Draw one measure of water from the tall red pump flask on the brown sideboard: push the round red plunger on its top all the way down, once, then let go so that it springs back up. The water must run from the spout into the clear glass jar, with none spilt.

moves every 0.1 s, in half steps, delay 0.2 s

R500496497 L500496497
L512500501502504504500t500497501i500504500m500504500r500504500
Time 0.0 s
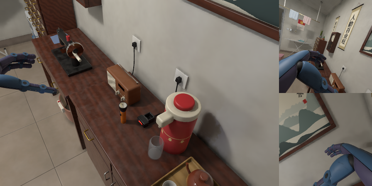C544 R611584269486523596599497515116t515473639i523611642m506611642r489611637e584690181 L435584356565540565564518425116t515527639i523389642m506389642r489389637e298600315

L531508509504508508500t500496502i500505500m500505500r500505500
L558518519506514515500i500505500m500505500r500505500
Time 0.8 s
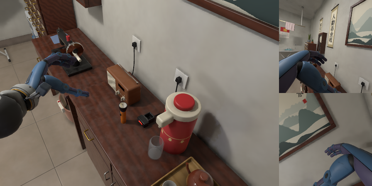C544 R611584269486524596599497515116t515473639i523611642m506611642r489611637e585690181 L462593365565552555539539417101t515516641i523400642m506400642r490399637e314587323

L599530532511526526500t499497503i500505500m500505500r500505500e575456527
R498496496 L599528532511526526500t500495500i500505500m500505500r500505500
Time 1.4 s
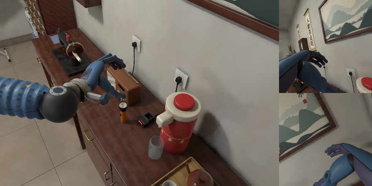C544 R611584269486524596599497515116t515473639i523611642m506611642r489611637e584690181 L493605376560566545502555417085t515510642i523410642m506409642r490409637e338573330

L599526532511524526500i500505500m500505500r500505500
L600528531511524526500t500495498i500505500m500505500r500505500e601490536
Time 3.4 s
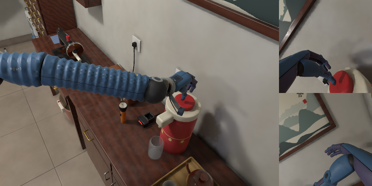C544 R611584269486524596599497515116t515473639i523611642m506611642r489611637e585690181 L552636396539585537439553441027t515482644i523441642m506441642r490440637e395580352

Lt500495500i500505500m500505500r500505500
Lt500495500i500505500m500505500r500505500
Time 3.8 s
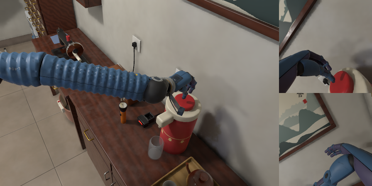C544 R611583269486524596599497515116t515473639i523611642m506611642r489611637e585690181 L551635396539585537439553441014t515476644i523447642m506447642r490446637e394579352

Lt500495500
Lt500496500
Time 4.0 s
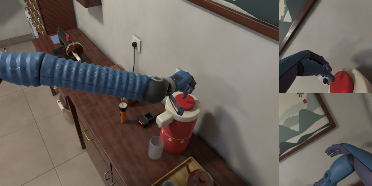C544 R611584269486524596599497515116t515473639i523611642m506611642r489611637e585690181 L551635396539585537439553441009t515473644i523449642m506449642r490449637e394579352

Lt500496499
Lt499500500i500501500
L500500497t500493500i499504498m500502499
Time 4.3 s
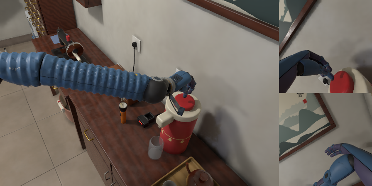C544 R611584269486524596599497515116t515473639i523611642m506611642r489611637e585690181 L551635396539585537439553441005t515470644i523450642m506450642r490449637e394579352

L500506497t500498500i500501500m501500500
L498508496i500499500m500499500
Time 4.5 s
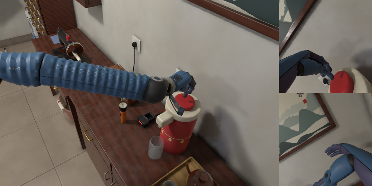C544 R611584269486524596599497515116t515473639i523611642m506611642r489611637e585690181 L551635396539585537439553441004t515469644i523450642m506450642r490449637e395579352

L498508496m500499500
L500508497
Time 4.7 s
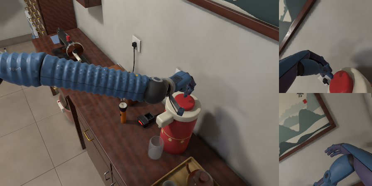C544 R611584269486524596599497515116t515473639i523611642m506611642r489611637e585690181 L551637396539585537439553441000t515466644i523451642m506451642r490449637e395580352

L500508497
L500508497
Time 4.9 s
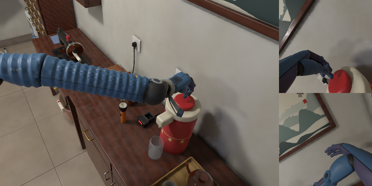C544 R611584269486524596599497515116t515473639i523611642m506611642r489611637e585690181 L551638396539585537439553441002t515467644i523450642m506450642r490449637e395581353

L500508497
L500508497
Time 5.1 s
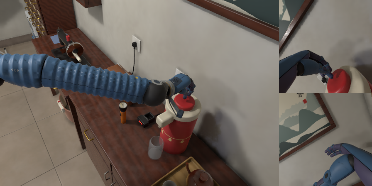C544 R611584269486524596599497515116t515473639i523611642m506611642r489611637e585690181 L551639396539585537439553441002t515467644i523450642m506450642r490449637e395581353

L498506496
L498506496
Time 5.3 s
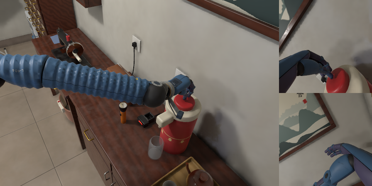C544 R611584269486524596599497515116t515473639i523611642m506611642r489611637e585690181 L552641396539585537439553441002t515467644i523450642m506450642r490449637e395582354

L498508496
L500510497
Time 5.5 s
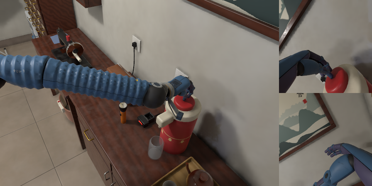C544 R611583269486524596599497515116t515473639i523611642m506611642r489611637e585690181 L551642396539584537439553441001t515466644i523450642m506450642r490449637e395582354

L500512497t499502500
L501512498t499503500
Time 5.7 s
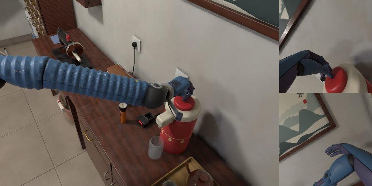C544 R611583269486524596599497515116t515473639i523611642m506611642r489611637e585690181 L551642396539584537439553441000t515465644i523450642m506450642r490449637e395583354

L501514498
L501514498t500504500
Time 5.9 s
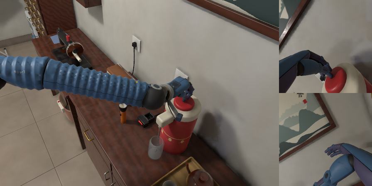C544 R611584269486524596599497515116t515473639i523611642m506611642r489611637e585690181 L551644396539584537439553441000t515465644i523450642m506450642r490449637e395583355

L500516497t500504500
L498516499
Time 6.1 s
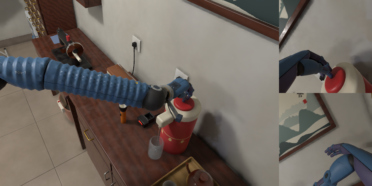C544 R611583269486524596599497515116t515473639i523611642m506611642r489611637e584690181 L551644396539584537439554441000t515465644i523450642m506450642r490449637e395584355

L500518500t500506500
L501518498
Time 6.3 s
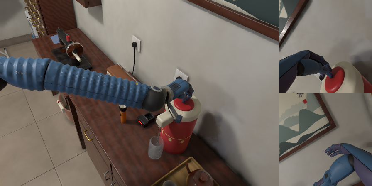C544 R611584269486524596599497515116t515473639i523611642m506611642r489611637e584690181 L551645396539584537439554441000t515464643i523450642m506450642r490449637e395584355

L501518498t499507500
L501520498t500508500
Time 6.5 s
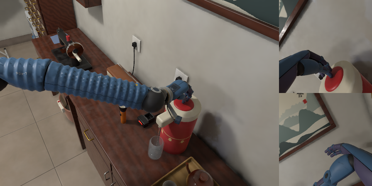C544 R611583269486524596599497515116t515473639i523611642m506611642r489611637e584690181 L551646396539584537439553441000t515464643i523450642m506450642r490449637e395585356

L502524501t500510500
L501498498500500500500t500512501
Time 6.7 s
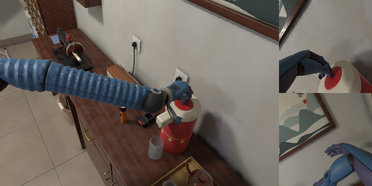C544 R611583269486524596599497515116t515473639i523611642m506611642r489611637e584690181 L551647395539584537439554441000t515463643i523450642m506450642r490449637e395585356

L502496501t500513501
Lt500514501
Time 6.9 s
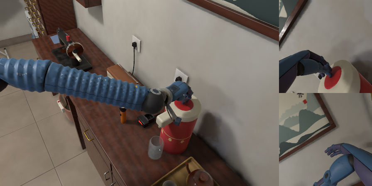C544 R610583269486524596599497515116t515473639i523611642m506611642r489611637e584690181 L551647395539584537439554441000t515461643i523449642m506450642r490449637e395585356

Lt500513500
L500504497t500512500
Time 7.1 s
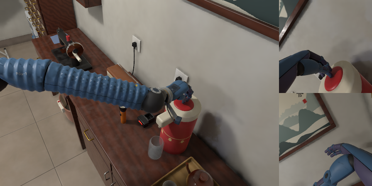C544 R611584269486524596599497515116t515473639i523611642m506611642r489611637e584690181 L551646396539584537439554441000t515465644i523450642m506450642r490449637e395585356

hold
Lt500513500
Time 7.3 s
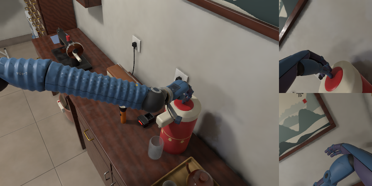C544 R611584269486524596599497515116t515473639i523611642m506611642r489611637e585690181 L551646396539584537439554441000t515465644i523450642m506450642r490449637e395585356

hold
L501502498t500516500i500498500m500498500r500498500
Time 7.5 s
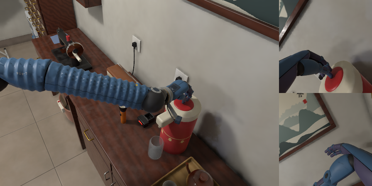C544 R611583269486524596599497515116t515473639i523611642m506611642r489611637e585690181 L551646396539584537440554441001t515465644i523450642m506450642r490449637e395585356

L501490498t500521499i500494500m500494500r500494500
L500472497t500525499i500491500m500491500r500491500
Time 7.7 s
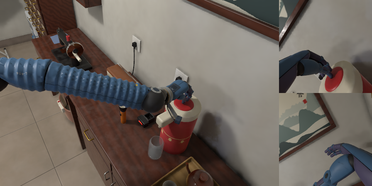C544 R611584269486524596599497515116t515473639i523611642m506611642r489611637e585690181 L551646396539584537440554441001t515466644i523450642m506450642r490449637e395585356

L496450495502500501500t500528498i500489500m500489500r500490500
L489434492t499528497i500489501m500489501r500489500
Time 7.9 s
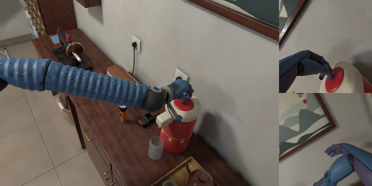C544 R611584269486524596599497515116t515473639i523611642m506611642r489611637e585690181 L551644396539584537439554441010t516471644i523446642m506446642r490445637e395583355

L474422485t499525495i500489500m500489500r500489500
L456420482t499511498i500489500m500489500r500489500
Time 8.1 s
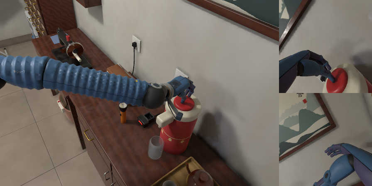C544 R611584269486524596599497515116t515473639i523611642m506611642r489611637e585690181 L551639396539584537439554441033t516487644i523439642m506439642r490439637e394580353

L437432474t499500500i500489500m500489500r500489500
L426450472t500498500i500489500m500489500r500489500
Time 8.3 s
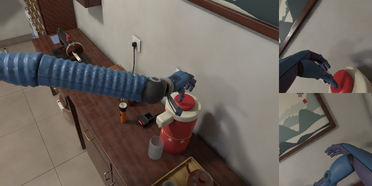C544 R611584269486524596599497515116t515473639i523611642m506611642r489611637e585690181 L548631395539584537439554442053t515500643i523432642m506432642r490431637e388578350

L428464473t500501500i500489500m500489500r500489500
L438474476t500506499i500489500m500489500r500489500
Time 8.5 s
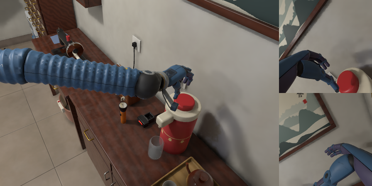C544 R611583269486524596599497515116t515473639i523611642m506611642r489611637e585690181 L539624391539584537439554442061t515499643i523423642m506423642r490423637e380577349

L455480481t500510498i500489500m500489500r500489500
L470484487t500510501i500489500m500489500r500489500
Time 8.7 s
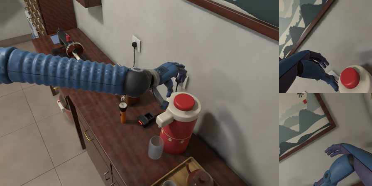C544 R611583269486524596599497515116t515473639i523611642m506611642r489611637e585690181 L532621389539584537439554442070t515501643i523416642m506416642r490416637e373578349

L484490491t500511499i500489500m500489500r500489500
Lt500509500i500489500m500489500r500489500
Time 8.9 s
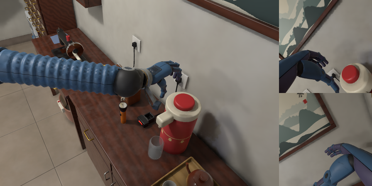C544 R611583269486524596599497515116t515473639i523611642m506611642r489611637e585690181 L529620388539584537439554442080t515506642i523411642m506411642r490410638e369578348

Lt500512498i500489500m500489500r500489500
Lt500511498i500490500m500489500r500489500
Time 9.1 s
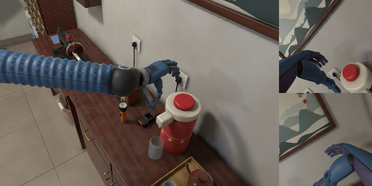C544 R611583269486524596599497515116t515473639i523611642m506611642r489611637e585690181 L528619388539584537439554442093t515512642i523404642m506404642r490403638e369578348

Lt500511497i500491500m500490500r500490500
L500496497m500494500r500494500
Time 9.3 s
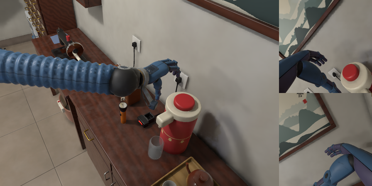C544 R611584269486524596599497515116t515473639i523611642m506611642r489611637e585690181 L528620388539584537439554442106t515518642i523397642m506397642r490396638e369578348

hold
hold
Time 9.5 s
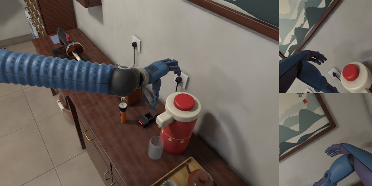C544 R611584269486524596599497515116t515473639i523611642m506611642r489611637e585690181 L528620388539584537439554442116t515525640i523391643m506390642r489389638e369578348

hold
hold
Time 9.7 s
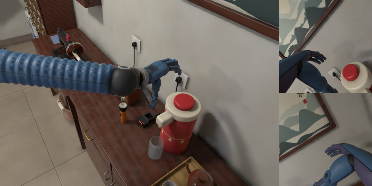C544 R611583269486524596599497515116t515473639i523611642m506611642r489611637e585690181 L528620388539584537439554442116t515527639i523390642m506389642r489388638e369578348

hold
hold
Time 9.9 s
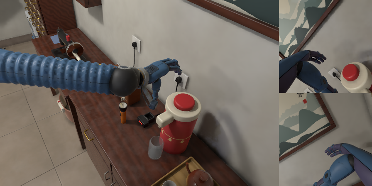C544 R611584269486524596599497515116t515473639i523611642m506611642r489611637e585690181 L528620388539584537439554442116t515527639i523390642m506389642r489388638e369578348

hold
hold
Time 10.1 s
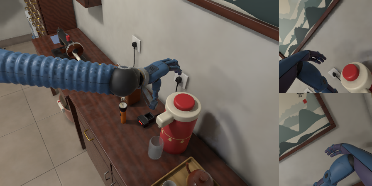C544 R611584269486524596599497515116t515473639i523611642m506611642r489611637e585690181 L528620388539584537439554442116t515527639i523390642m506389642r489388638e369578348

hold
hold
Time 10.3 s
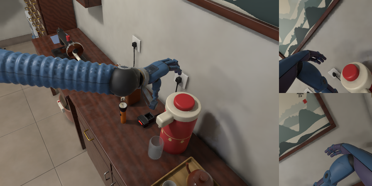C544 R611584269486524596599497515116t515473639i523611642m506611642r489611637e585690181 L528620388539584537439554442116t515527639i523390642m506389642r489388638e369578348

hold
hold
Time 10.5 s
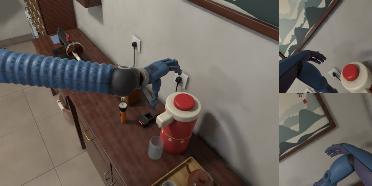C544 R611584269486524596599497515116t515473639i523611642m506611642r489611637e585690181 L528620388539584537439554442116t515527639i523390642m506389642r489388638e369578348

hold
hold
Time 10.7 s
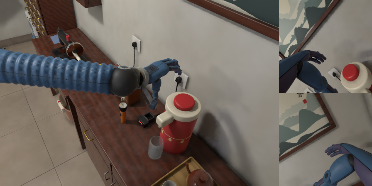C544 R611584269486524596599497515116t515473639i523611642m506611642r489611637e585690181 L528620388539584537439554442116t515527639i523390642m506389642r489388638e369578348

hold
hold
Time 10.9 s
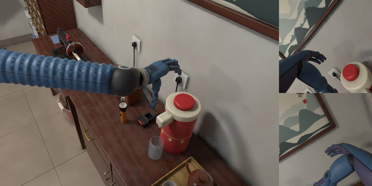C544 R611584269486524596599497515116t515473639i523611642m506611642r489611637e585690181 L528620388539584537439554442116t515527639i523390642m506389642r489388638e369578348

done
